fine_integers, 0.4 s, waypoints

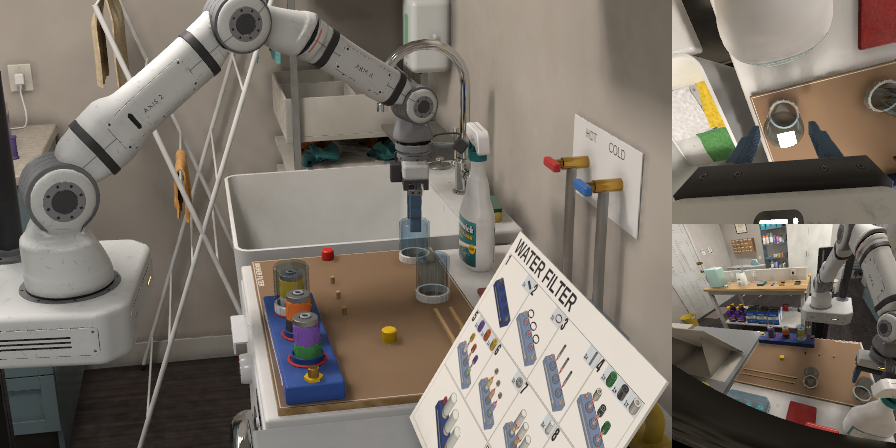R 662 230 94, 0 0 -100, -5 -100 0, 69. Base. Camera 450 -1549 708, 3 94 -33, 100 -5 -3
66218,22989,9439,-31398,829,51,6881,0,0,0

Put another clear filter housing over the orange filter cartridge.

66208,22972,6956,-31395,835,37,2881,10,-3,1
